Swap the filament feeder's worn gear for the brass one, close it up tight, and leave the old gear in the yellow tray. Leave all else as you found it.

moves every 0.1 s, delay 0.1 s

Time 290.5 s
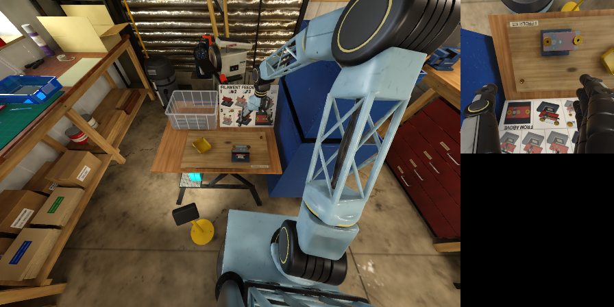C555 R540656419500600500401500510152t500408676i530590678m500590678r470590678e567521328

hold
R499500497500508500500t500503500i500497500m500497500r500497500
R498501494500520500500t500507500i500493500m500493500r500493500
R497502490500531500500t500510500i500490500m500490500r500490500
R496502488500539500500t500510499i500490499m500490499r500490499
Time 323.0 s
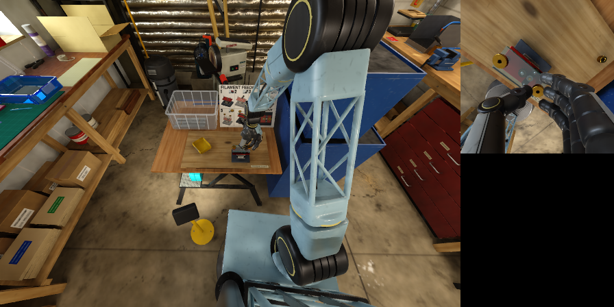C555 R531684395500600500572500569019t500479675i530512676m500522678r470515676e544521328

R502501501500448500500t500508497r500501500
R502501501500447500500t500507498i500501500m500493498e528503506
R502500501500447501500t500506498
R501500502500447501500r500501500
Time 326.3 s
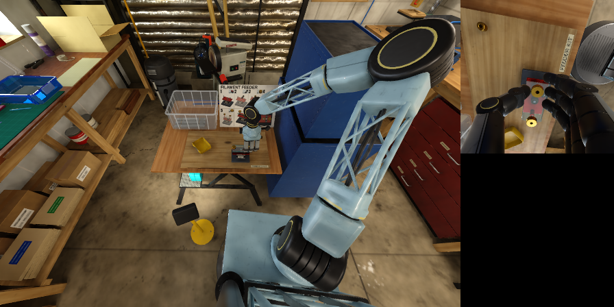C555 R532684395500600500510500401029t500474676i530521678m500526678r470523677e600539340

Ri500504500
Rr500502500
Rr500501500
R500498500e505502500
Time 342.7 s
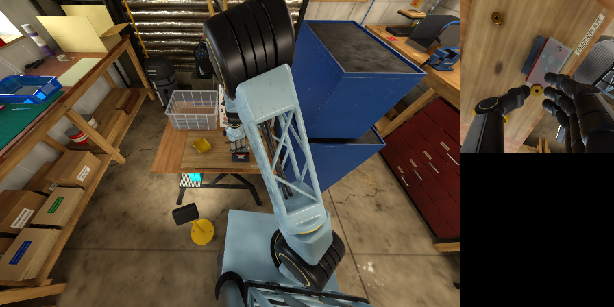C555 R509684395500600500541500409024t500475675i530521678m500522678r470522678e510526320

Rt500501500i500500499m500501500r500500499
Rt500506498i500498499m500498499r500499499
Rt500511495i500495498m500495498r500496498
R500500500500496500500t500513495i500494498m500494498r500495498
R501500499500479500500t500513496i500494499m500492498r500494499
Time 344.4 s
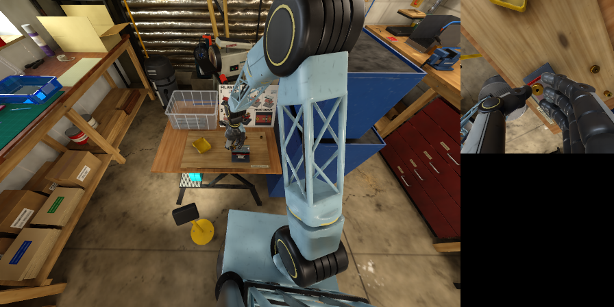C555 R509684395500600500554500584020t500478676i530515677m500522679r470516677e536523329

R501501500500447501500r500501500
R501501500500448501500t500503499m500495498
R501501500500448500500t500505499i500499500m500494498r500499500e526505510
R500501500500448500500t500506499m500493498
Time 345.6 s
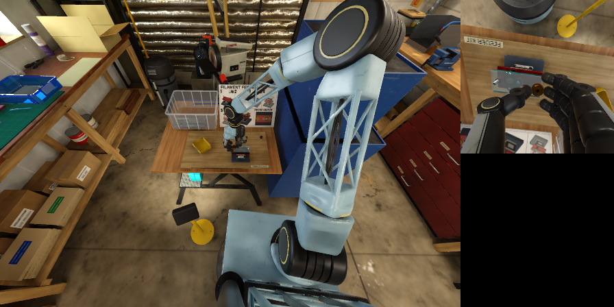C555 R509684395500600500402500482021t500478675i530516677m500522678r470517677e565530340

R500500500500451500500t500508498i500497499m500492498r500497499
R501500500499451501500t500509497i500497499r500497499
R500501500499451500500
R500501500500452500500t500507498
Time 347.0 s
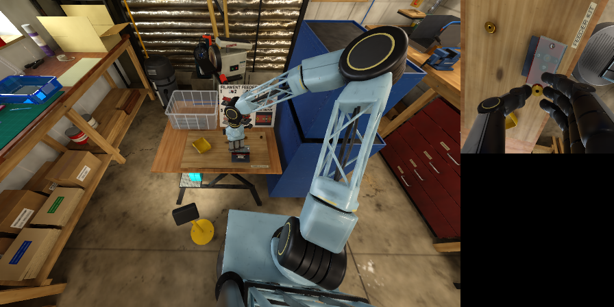C555 R509684395500600500526500403022t500477677i530516677m500522679r470516677e589545350

Rt500499500i500501500r500501500
Rt500499500m500501500
Ri500502500m500501500r500502500
Rt500498500i500503500m500503500r500503500
R500499500t500494499i500507500m500506499r500507500
Rt500491499i500510500m500507499r500509500
Rt500494500m500504500r500508501
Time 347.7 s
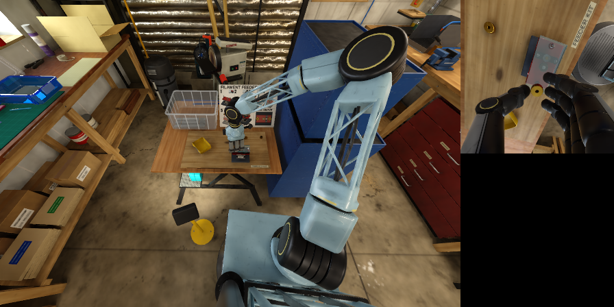C555 R509684395500600500525500403030t500473676i530521677m500526678r470522677e589545350

Rt500498500i500506501
hold
hold
R500499500r500501500
R500497500500502500500
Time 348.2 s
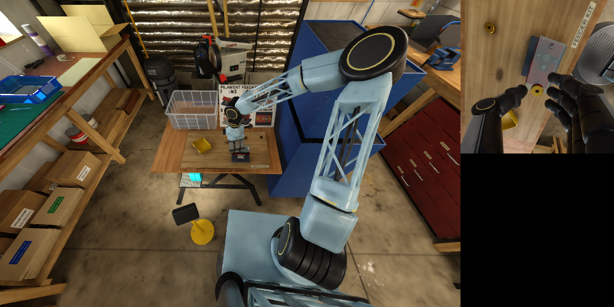C555 R509684395500600500525500403037t500469676i530528678m500529678r470528678e589545350

R500497500500516500500e496495497
R500499500500534500500
R500500500500545500500
R500500499500547500500
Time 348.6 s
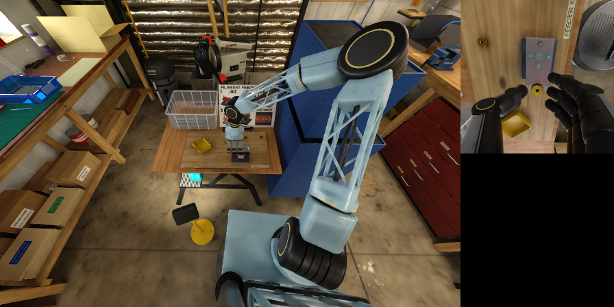C555 R509683395500600500492500400037t500469676i530528678m500529678r470528678e587542348

R500500499500547500500
R500500500500548500500
R500499501500549500500
R501499500500550500500e479488492
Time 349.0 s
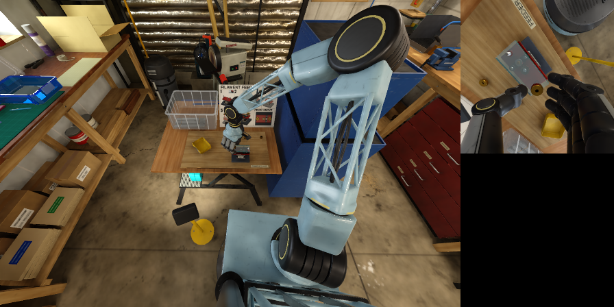C555 R509683395500600500428500431037t500469676i530528678m500529678r470528678e577535344

R500499500500550500500
R500499500500549500500
R500500500500549500500
R501500500500550500500
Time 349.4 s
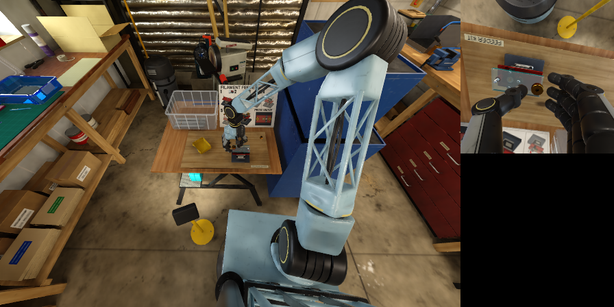C555 R509683395500600500400500498037t500469676i530528678m500529678r470528678e567530340

R500499500500551500500
R500499499500552500500
R500499499500552500500
R501499500499551500500
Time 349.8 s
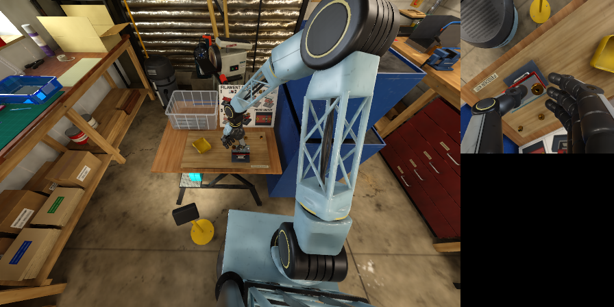C555 R509683395500600500427500568037t500469676i530528678m500529678r470528678e556526336

R500500500500551500500
R500501500500552499500e479497493
R499500499500552499500
R500499500500552500500
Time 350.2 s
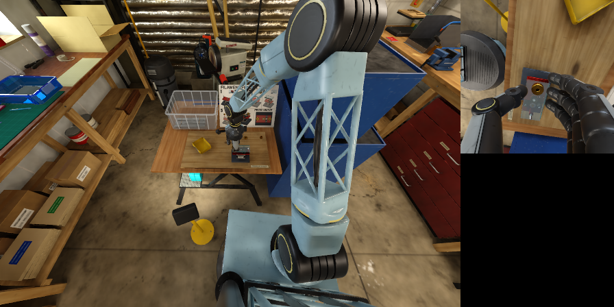C555 R509683395500600500496500600037t500469676i530528678m500529678r470528678e547524333

R500500500500551500500
R500500500500551500500
R500500499500552499500
R500500499500552499500
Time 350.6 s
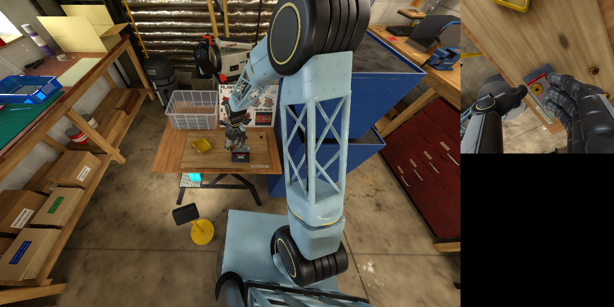C555 R509683395500600500567501574037t500469676i530528678m500529678r470528678e538523329

R500500500500551500500
R500501500500551500500
R500502499500552499500
R500502500500552499500
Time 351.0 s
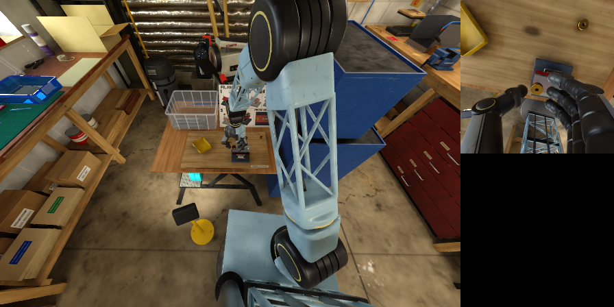C555 R509683395499600499599501515037t500469676i530528678m500529678r470528678e528523326

R500502500500547499500t500502500i500497500m500497500r500498500
R500501500501528500500t500505500i500494500m500495500r500495500
Rt500505500m500495500
Rt500505500i500494500m500495500r500495500
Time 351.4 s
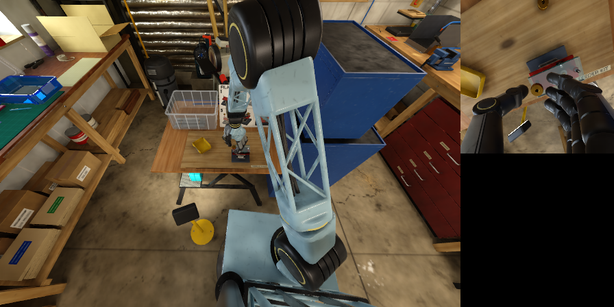C555 R509684395500600500588500453031t500472676i530525678m500526678r470526678e520524323

Rt500505500i500495500m500495500r500495500
Rt500505500m500495500r500495500
Rt500504499i500498499m500498499r500498499
Rt500507497i500496498m500496498r500497498
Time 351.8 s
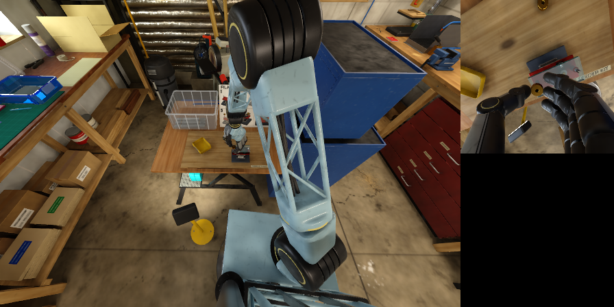C555 R509684395500600500588500453022t500476676i530519678m500521679r470520678e520524323

R501500500499495500500t500512495i500495498m500494497r500496498
R501500500499477500500t500511496
R501499500500458500500i500497499m500493498r500497499e520497507
R501499499500449500500m500492498r500498500
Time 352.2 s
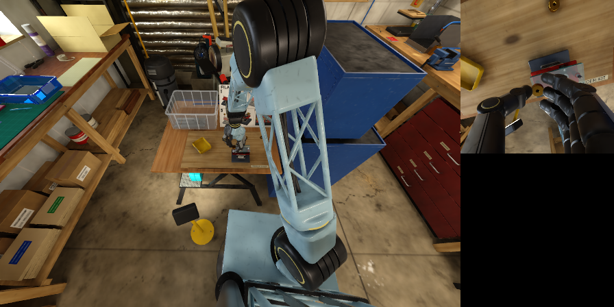C555 R509684395500600499597500474020t500479675i530515676m500522678r470516676e521524324

R501500500500447500500i500498500
R501500500500447500500t500509497m500491498r500499500
R501499500500447500500t500509497r500499500
R501500500500447501500i500499500m500490497
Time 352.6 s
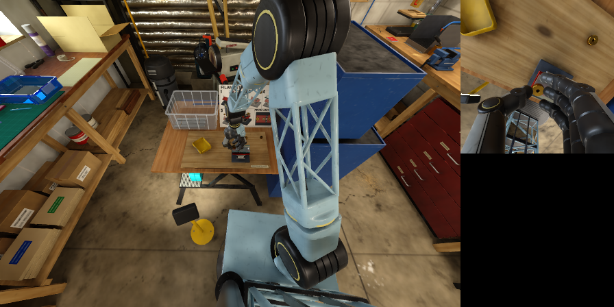C555 R509684395500600500587500549019t500480675i530513676m500522678r470515676e530523327

R501501501500447501500
R501500501500447500500t500507498m500491497e527502509
R501500501500447500500t500506499i500501501m500492498r500501501
R501500501500447501500t500505499m500493498
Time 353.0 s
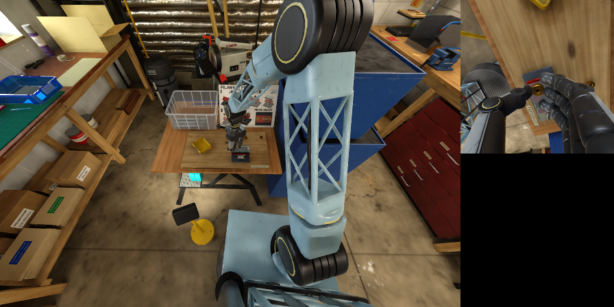C555 R509684395501600500527500596019t500480675i530512676m500522678r470514676e540523331

R500500501500447501500t500505499i500502501r500502501
R500501501500448500500t500503499m500494498
R500501501500448500500t500502499i500502500m500495498r500502500
R500501500500448500500t500501500m500496499
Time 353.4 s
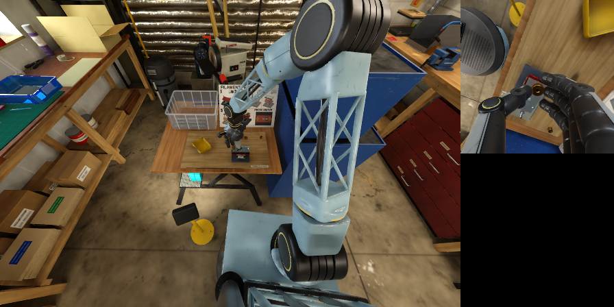C555 R509684395500600500451500587020t500479676i530514677m500521678r470516677e550525334

R500501500500448500500i500502500r500502500
R500501500499449500500t500503499m500495498
R500501500499449500500t500505498i500499500m500494498r500499500
R500501500500450501500i500499500
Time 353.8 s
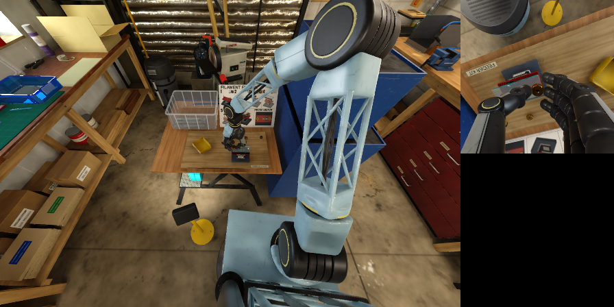C555 R509684395501600500404501529020t500478676i530516677m500521678r470518677e560528338

R500500499500451501500t500506498i500498500m500493498r500498500
R500501500500451500500e527513511
R500500500500450500500
R500500499500450500500t500505499
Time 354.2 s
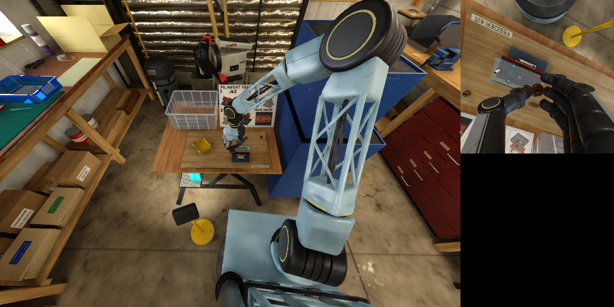C555 R509684395500600500410500456020t500479675i530514677m500521678r470516677e570532342

R500501499500451500500t500504499i500501500m500495499r500501500
R500501499499452500500t500503499
R500501499499452500500t500503499
R500501499500453500500t500502499i500501500r500501500
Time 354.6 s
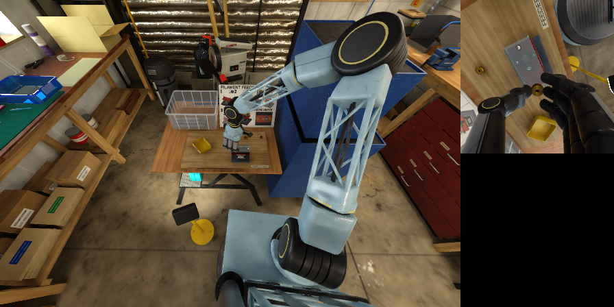C555 R509684395500600500463500407020t500478676i530515677m500521678r470517677e581538346

R500501499500453501500e524519510
R500501500500460501500t500504499
R501501500500478500500t500506498i500499500m500495498r500499500
Rt500507498m500493498
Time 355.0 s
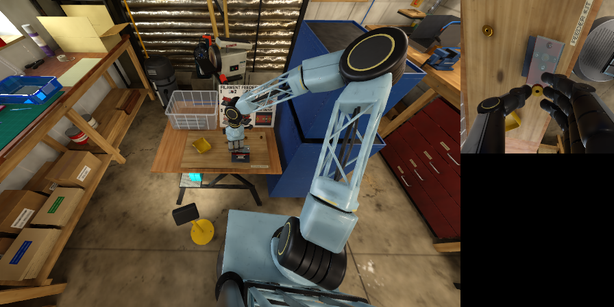C555 R509684395500600500524500403020t500478676i530515677m500521678r470517677e590545350

hold
Rt500506498
Rt500503499m500496499
Rt500501500m500499500
Rt500499500i500501500m500501500r500501500
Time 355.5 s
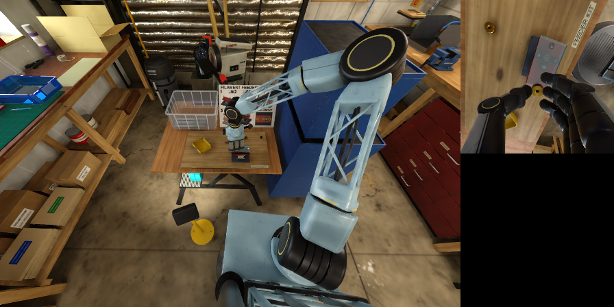C555 R509684395500600500525500403021t500477676i530515677m500522679r470516677e590545350

hold
R500500500t500499500i500502500m500501500r500502500
Rt500499500i500502500m500501500r500502500
Rt500496500i500505500m500504500r500505500
Rt500491500i500511501m500507500r500509501
Rt500493500i500511501m500505500r500509501
Rt500497500
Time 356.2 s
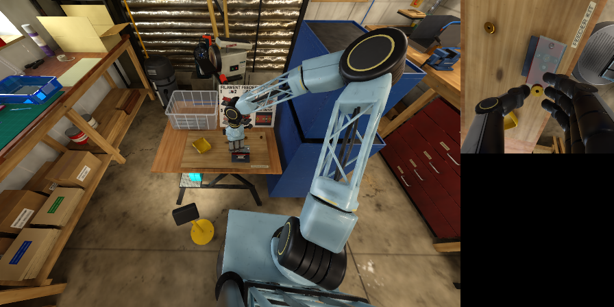C555 R509684395500600500525500403030t500473676i530521677m500526679r470522677e590546350

hold
hold
hold
R501498500
R501497500500507500500
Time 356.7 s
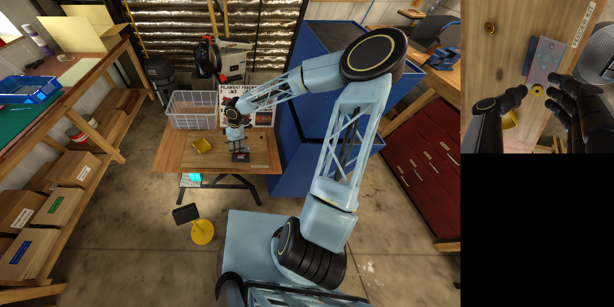C555 R509684395500600500525500403036t500469676i530528678m500528679r470528678e590546350

R500498500500525500500
R499499499500541500500
R499500499500547500500e480485492
R501500500500547500500
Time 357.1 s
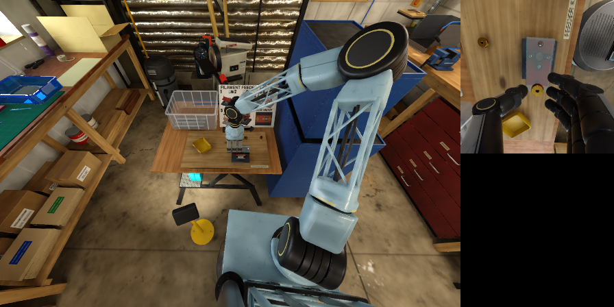C555 R509683395500600500492500400036t500469676i530528678m500528679r470528678e586541348

R501500500500548500500
R500499500500549500500
R500499500500549500500
R500499500500549500500
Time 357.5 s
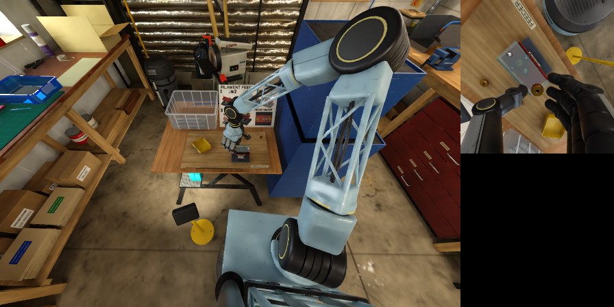C555 R509683395500600500428500431036t500469676i530528678m500528679r470528678e576535344

R499500500500549500500
R500499500500549500500
R501499500500549500500
R501499500500550500500e480493493
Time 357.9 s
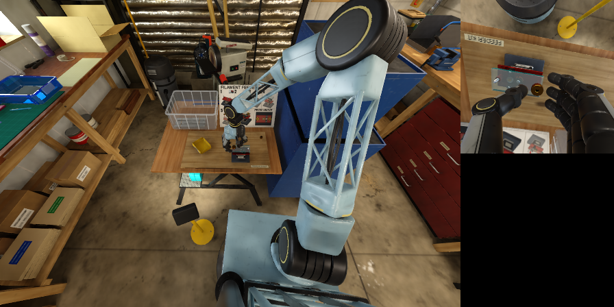C555 R509683395500600500400500498036t500469676i530528678m500528679r470528678e566529340

R500500500500550500500
R500500500500551500500
R499500499500551500500
R500500499500551500500
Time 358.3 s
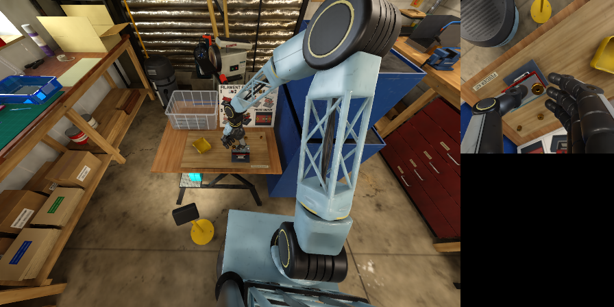C555 R509683395500600500426500567036t500469676i530528678m500528679r470528678e556526336

R500500500500552500500
R500500500500552500500
R500500500500552499500
R500500500500551499500
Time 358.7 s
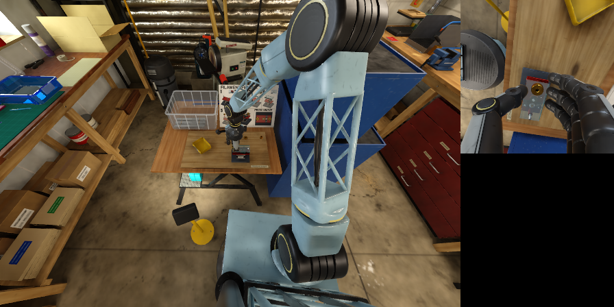C555 R509683395500600500494500600036t500469676i530528678m500528679r470528678e546524332

R499499500500551500500
R500500499500552500500
R501500499500552500500
R500500500500551500500e481500493
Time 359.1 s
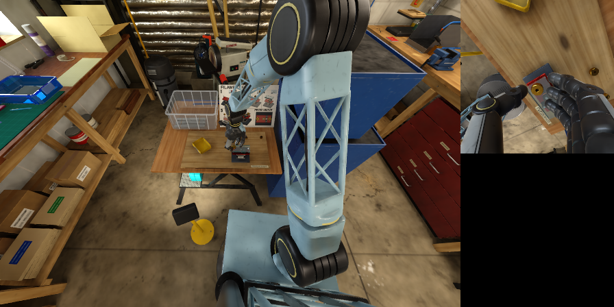C555 R509683395500600500558500581036t500469676i530528678m500528679r470528678e536523329

R500500501500551499500
R501501500500552499500
R500502500500552499500
R500502500500551500500
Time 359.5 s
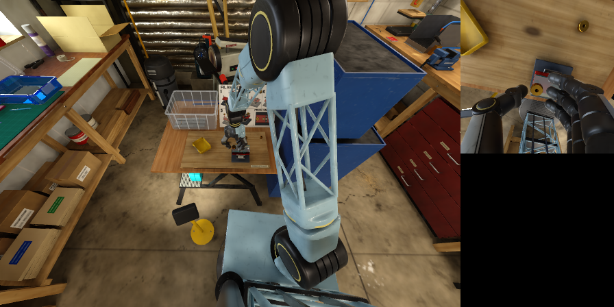C555 R509683395500600499600500507036t500469676i530528678m500528679r470528678e527523326

R500501500500540500500t500504500i500496500m500495500r500497500
R500500499500520499500t500505500i500495500m500494500r500495500
Rt500505500i500495500m500494500r500495500
Rt500505500i500494500m500494500r500495500
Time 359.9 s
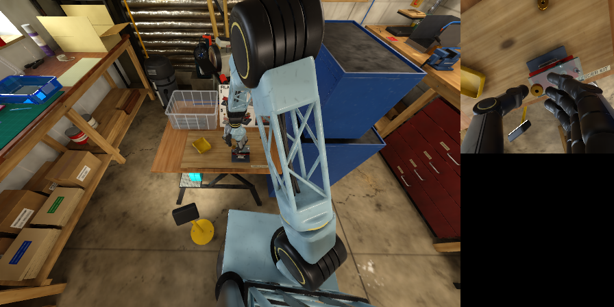C555 R509684395500600499588500452030t500472676i530525678m500525679r470526678e520524324

Rt500505500i500495500r500495500
Rt500503499i500498499m500497499r500498499
Rt500507498i500498499m500496498r500498499
Rt500511495i500496498m500493497r500496498
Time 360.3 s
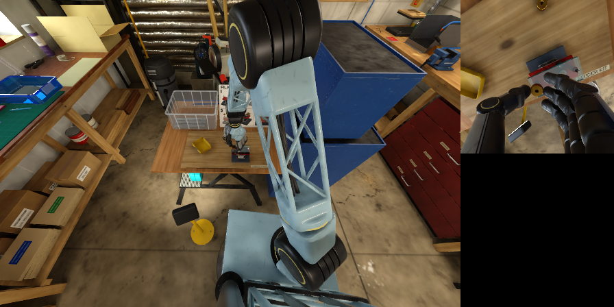C555 R509684395500600499588499453022t500476676i530520678m500521679r470520678e520524324

R500500500500488500500t500512496
R501500500500467500500i500496499m500492497r500496499e518497506
R501500500500453501500
R502500500500448501500m500490497
